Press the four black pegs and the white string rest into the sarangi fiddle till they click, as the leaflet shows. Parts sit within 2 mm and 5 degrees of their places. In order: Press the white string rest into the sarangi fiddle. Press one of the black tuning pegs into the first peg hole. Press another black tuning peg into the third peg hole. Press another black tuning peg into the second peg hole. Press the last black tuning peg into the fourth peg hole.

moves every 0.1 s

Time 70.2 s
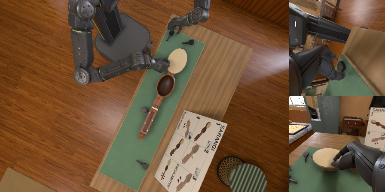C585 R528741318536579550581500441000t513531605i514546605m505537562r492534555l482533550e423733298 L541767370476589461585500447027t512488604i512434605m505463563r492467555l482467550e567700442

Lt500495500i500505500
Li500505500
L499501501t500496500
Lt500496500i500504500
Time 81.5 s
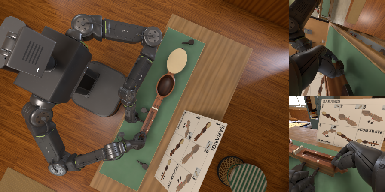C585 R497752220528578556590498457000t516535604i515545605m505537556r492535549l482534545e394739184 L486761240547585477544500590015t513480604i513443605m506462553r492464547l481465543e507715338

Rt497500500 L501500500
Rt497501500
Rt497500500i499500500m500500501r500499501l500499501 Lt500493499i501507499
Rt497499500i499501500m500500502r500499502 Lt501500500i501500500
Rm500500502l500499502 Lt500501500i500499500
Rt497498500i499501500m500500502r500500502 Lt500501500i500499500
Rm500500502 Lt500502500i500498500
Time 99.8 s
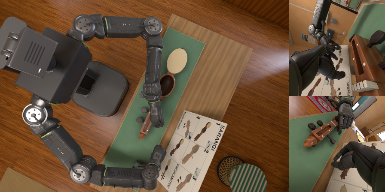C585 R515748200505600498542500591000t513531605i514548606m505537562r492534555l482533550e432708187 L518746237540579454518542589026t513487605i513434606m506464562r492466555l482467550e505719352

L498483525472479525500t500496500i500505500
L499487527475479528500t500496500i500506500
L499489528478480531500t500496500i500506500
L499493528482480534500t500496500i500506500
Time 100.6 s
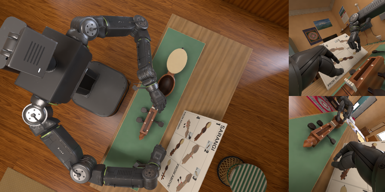C585 R515748201505600498542500591000t513531605i514548606m505537562r492534555l482533550e432708187 L517740253511575435444559558008t513477605i513448606m506464562r492466555l482467550e488743366

R519513534499500496500e514501512 L500512521501484540500t500495500
R527520550 L500515517505486540500t500495500e503497500
R531525560 L500517514507487539500t500494500e507494497
R527527562500500500500 L500519510508490534500t500496499i501504498e507495494
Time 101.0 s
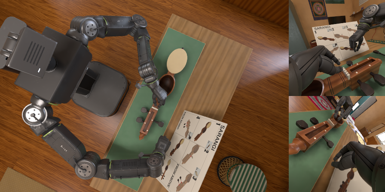C585 R523754213508600497542499591000t513531605i514548606m505537562r492534555l482533550e438709192 L516744258488577437416526548000t513471605i513453606m506464562r492466555l482467550e488743367

R519526556500500502500 L500521507508492527500t500497500i500500499
R509520541501500502500 L499521503506495517500t500499500i500499500
R502513526501500502500 L498519501504497509500
L498516500
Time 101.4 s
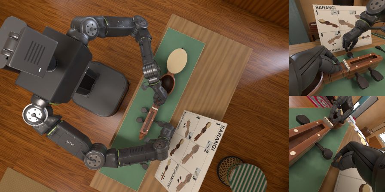C585 R528761228505600498542500591000t513531605i514548606m505537562r492534555l482533550e444713200 L516751260474577441410502543000t513469605i514453605m506464562r492466555l482467550e488743366

L498512499
L498510498
hold
Lt497501500
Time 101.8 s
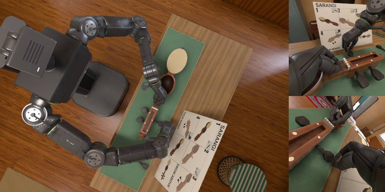C585 R527762230505600498542500591000t513531605i514548606m505537562r492534555l482533550e445713201 L516752260474576441409501542000t515468604i514453605m506464562r492466555l482467550e488744366

L498510498t496501500
Li499499500
Lt495501500
hold
Lt494502500i498499500
hold
R500500500 Lt495501500i499500500
R501500500 Lt498496499i501504499m500500499r500500499l500500499
Lt499494498i501506498m500500497r500500497l500500498
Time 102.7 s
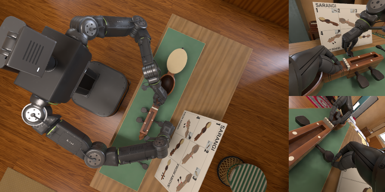C585 R527762230505600498542500591000t513531605i514548606m505537562r492534555l482533550e445713201 L516752260474576441409501542000t515468604i514453605m506464562r492466555l482467549e488744366

R501500500
Lm500500497r500500498l501500498
Lm500500497r500500498l501499498
hold
Li500504499m500500497r500500498l500500498
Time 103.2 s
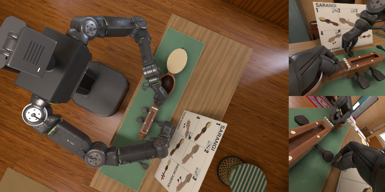C585 R528762230505600498542500591000t513531605i514548606m505537562r492534555l482533550e445713201 L516752260474576441409502542000t515465603i515455604m506464557r492466551l482466546e488744366

hold
Lt498496498i500505498r499499498l500500498
R497500500 L497510498i500506498m500499498
R495499501 L496511498t498496499r500499498l500499499
R492499503 L496512498l500499499
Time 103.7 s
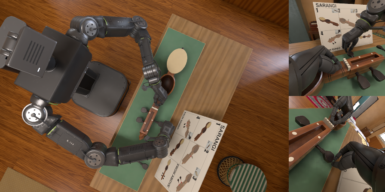C585 R527762230505600498542500591000t513531605i514548606m505537562r492534555l482533550e445713201 L516752260474576441409502542000t515464603i514455604m506463554r492465548l482466544e488744365

R489499504501500500500 L496513498m500499499
R488499505502500499500 L496514498r500499499l500499499
R486499505503500499500
R486498506503500499500
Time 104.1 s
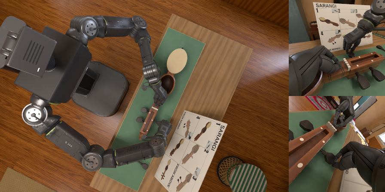C585 R524761231506600499543498590000t510530605i514549606m505537562r492534555l482533550e442714198 L516752260474576440409502542000t515464603i514455604m506462553r492464547l482465543e488744366

R486499505i500499500
R488500505502500500500t504501500i500498499
R490500504t505501500i500497499
Ri500496499
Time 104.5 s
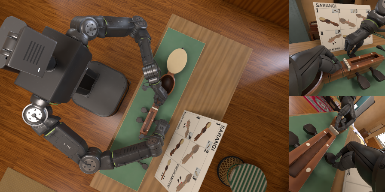C585 R521761232507600501543496590001t510530605i513551606m505537562r492534555l482533550e438715195 L517752260474576440409502542000t516464603i514456604m506462553r492464547l482465543e488744366

Rt505501500
Rt506501499i501494498
Ri501493498
Rt507502500i501492498
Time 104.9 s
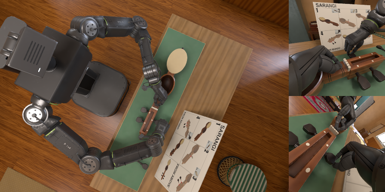C585 R521761233507600501543496590002t510530604i513551606m505537562r492534555l482533550e438715194 L516752260474576440409502542000t516464603i515456604m506462553r492464547l482465543e488744366

Rt505501500i501493498
Rt504506499i502491497m500500499r500500499l500500499
Rt503509497i502488496m500500497r500500497l501500498
R497499501t504508498i502489497m500500498r500500498
R499498500t503502499i501495498r499500500
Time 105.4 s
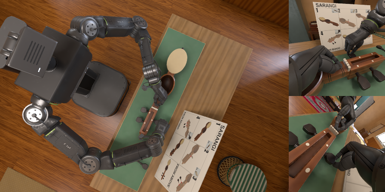C585 R521761233507600501543496590000t509532603i513551606m505537560r492534553l483533548e438715194 L516752260474576440409502542000t516464603i515456604m506462553r492464547l482465543e488744366

R500492495499500499500t503494501i500501499m500500502r500500502l500500501
R499483488498500496500t503487501i500509499
R494473475495501491500t504480501i500516499l500500501
R487468459492503485500t502479500i500520499l500500501e467483467 L496514498
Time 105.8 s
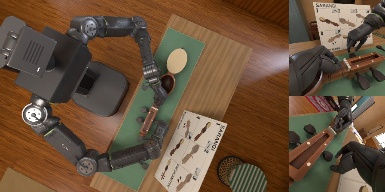C585 R520756228512599498543496590021t513516605i513563605m505537562r492534555l482533550e436713192 L516752260474576440409502542000t516464603i514456604m506462553r492464547l482465543e488744365

R479470445489504481500t501488500i500512500
R473476432488505479500t500496500i500503500
R469486425488505479500
R468495421489505481500
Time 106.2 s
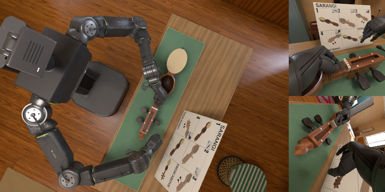C585 R513748207534593484548498588033t513508605i513571605m505537562r492534555l482533550e420710180 L516752260474576440409502542000t516464603i514456604m506462553r492464547l482465543e488744365

R468505420490506485500i500499500e441502478
R470513421492506488500e447502484
R472521427493506491500e457504490
R476526436494505494500e468506494
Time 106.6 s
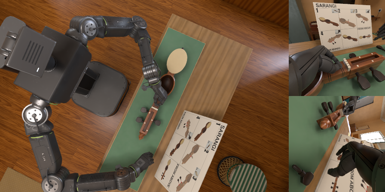C585 R504752183545586474553498585032t513509605i513570605m505537562r492534555l482533550e402711174 L516752260474576440409502542000t516464603i514456604m506462553r492464547l482465543e488744365

R482525451496504497500
R488520468
R494513483
R497507492499501500500
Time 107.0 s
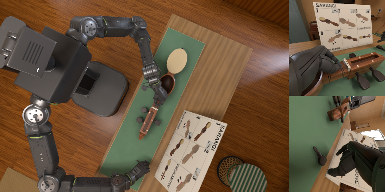C585 R500758172546584471555499584032t513509605i513570605m505537562r492534555l482533550e397713173 L516752260474576441409502542000t516464603i514456604m506462553r492464547l482465543e488744365

hold
hold
hold
hold
R500504500
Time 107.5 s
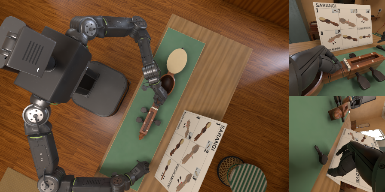C585 R499758172545584470555500583032t513509605i513570605m505537562r492534555l482533550e396713173 L516752260474576441409502542000t516464603i514456604m506462553r492464547l482465543e488744365

R500510500
R500519500
R500525499
R501525498
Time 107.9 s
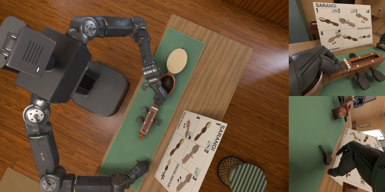C585 R499764172545584470555500583032t513509605i513570605m505537562r492534555l482533550e397715174 L516752260474576441409502542000t516464603i514456604m506462553r492464547l482465543e488744365

R501522498t500502500i500497500
R502515499t500504500i500495500
Ri500495500
Rt500504500i500495500
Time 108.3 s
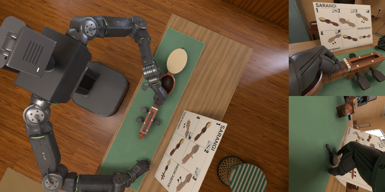C585 R500769171545584470555500583027t513512605i513565605m505537562r492534555l482533550e398717175 L516752260474576441409502542000t516464603i514456604m506462553r492464547l482465543e488744365

Rt500504500i500495500
Rt500504500i500495500
Rt500505500i500496500
Rt500505500i500496500
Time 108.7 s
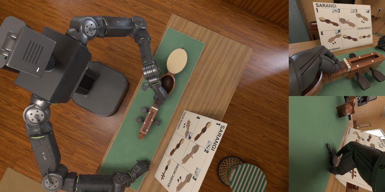C585 R500769171545584470555500583020t512515605i513559605m505537562r492534555l482533550e398717175 L516752260474576441409502542000t516464603i514456604m506462553r492464547l482465543e488744365

Rt501505500i500496500
Rt501506500i500496500
Rt501506500
Rt501505499i501496499
R501496501t501510497i501491497m500500498r500500498l500500498
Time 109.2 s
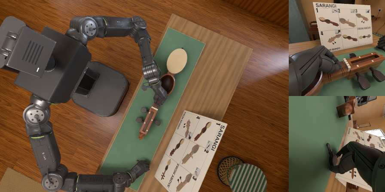C585 R500769171545584470555500583016t512518605i513557605m505537562r492534555l482533550e398717175 L516752260474576441409502542000t516464603i514456604m506462553r492464547l482465543e488744365

R501490502500500499500t502515496i502485496m500500497
R505477509499499498500t501510498i501490498r500500497l501500498
R509466519498497496500t500506499i500494499m500500497l501500498
R518459535497496495500r500500498e507486498
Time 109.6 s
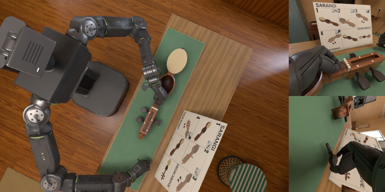C585 R502761175548582469554500584016t512519604i513557605m505537558r492534552l483533547e397716174 L516752260474576441409502542000t516464603i514456604m506462553r492464547l482465543e488744365

R525458549497495494500m500500497r500500498l500500498e517487500
R531464561498494495500e527489503
R534472569499493497500e538494508
R535484574501493501500e546497513
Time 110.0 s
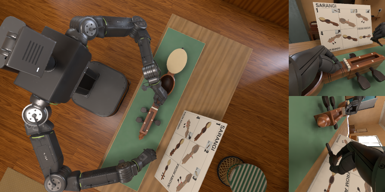C585 R511750193553579471549500587016t512519604i512557605m506537556r492534550l482533546e404712174 L516752260474576441409502542000t516464603i514456604m506462553r492464547l482465543e488744365

R532495574502493504500m500500499r500501499l500501499e548500517
R526504564502494506500
R518510551502496506500i501493498
R510510532502497504500r499501499
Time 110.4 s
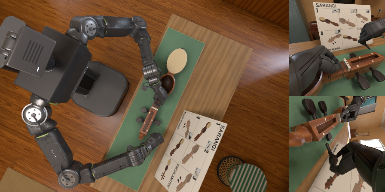C585 R520751213550583475543500590016t512518604i512557605m506537555r492535549l482534545e418712180 L516752260474576440409502542000t516464603i514456604m506462553r492464547l482465543e488744365

R505507518
Ri501494499
hold
R500501500
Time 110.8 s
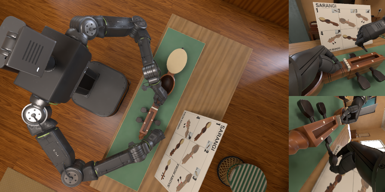C585 R520752216550584477542500591016t512519604i512557605m506537555r491535549l482534545e421713181 L516752260474576440409502542000t516464603i514456604m506462553r492464547l482465543e488744365

hold
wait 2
R500504500501499501500
R500508500501497502500 L496515498
R499515500502494504500
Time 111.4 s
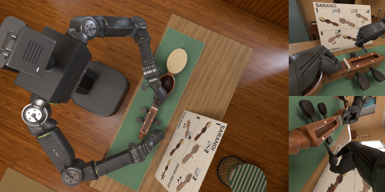C585 R520754216549584478541500591016t512519604i512557605m506537555r491535549l482534545e421714181 L516752260474576440409502542000t516464603i514456604m506462553r492464547l482465543e488744365

R499520500502492504500
R497521500502492504500 L496516498
R495519501502493504500
R492513502
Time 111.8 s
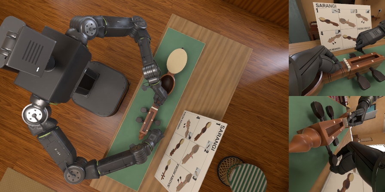C585 R519760216547587484533499594016t512519604i512557605m506537555r491535549l482534545e422717183 L516752260474576440409502542000t516464603i514456604m506462553r492464547l482465543e488744365

R491507504
R490504504
R491502504
R493501503
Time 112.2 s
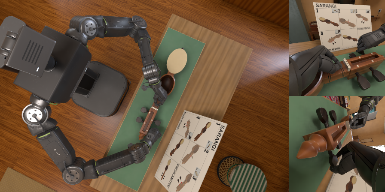C585 R516761218546587485532499595016t512519604i512557605m506537555r491535549l482534545e420717182 L516752260474576440409502542000t516464603i514456604m506462553r492464547l482465543e488744365

R495500502t499506499
hold
R498500501i502492498
Rt502508499i502490498l500501499
Rt502510498i502489497m500501499r500501499
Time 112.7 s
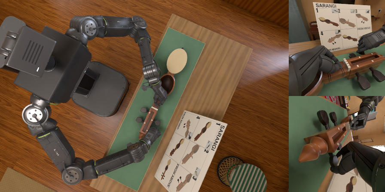C585 R515761218546587485532499595016t510518604i513557605m506537555r491535549l482535544e419717182 L516752260474576440409502542000t516464603i514456604m506462553r492464547l482465543e488744365

Rt503511498i502488497m500501498l500501499
Rt503513497i502487496r500501499l500500499
Rt502510498i501490497
Rt500503499i500497499m500500501
Rt500499500i500501500r500499501l500500501
Rt500499500i500501500
Rt500498500i500502500
Rt500498500i500502500
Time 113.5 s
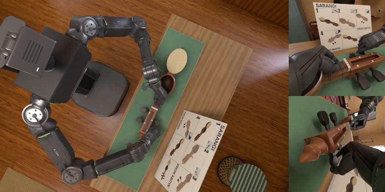C585 R515761218546587485532499595019t510517604i512559605m506538554r491535549l481535544e419717182 L516752260474576440409502542000t516464603i514456604m506462553r492464547l482465543e488744365

Rt501496500i501505500m500499501r500500501l501500501
Rt501498500i500505500m500499504r500499503l501499502
Rt502499500m500500505r500499504l500499502
Rm500500505r500499504l500499504
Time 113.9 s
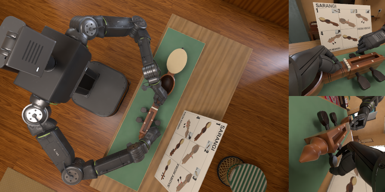C585 R515761218546587485532499595024t511514604i513564605m506537558r491534551l482534546e419717182 L516752260474576440409502542000t516464603i514456604m506462553r492464547l482465543e488744365

Rm500500504r500499504
R502501499501501503500r500500502l501499502
R504501498502502506500r500500501
R508500496505503513500l500500501
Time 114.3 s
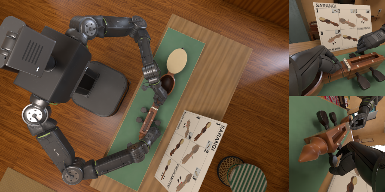C585 R515761218544589485533499594024t512514604i513564605m506537562r492534555l482533549e420717182 L516752260474576440409502542000t516464603i514456604m506462553r492464547l482465543e488744365

R510500495507505519500m500500501l500500501
R513500494509506523500
R514500494510507525500t500503500i500497500
R512500494509506523500t500508500i500492500
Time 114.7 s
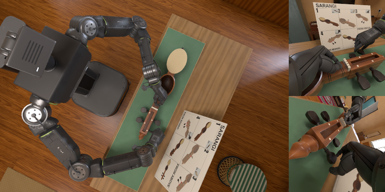C585 R518762217523597492538499592023t512515604i513564605m506537563r492534555l482533550e429716187 L516752260474576440409502542000t516464603i514456604m506462553r492464547l482465543e488744365

R510499495507505519500t500512500i500488500
R506500497504504513500t501511500i501488500
R503500499502502507500t500510500i500495500e511494508
R499500500t500503500i500495500
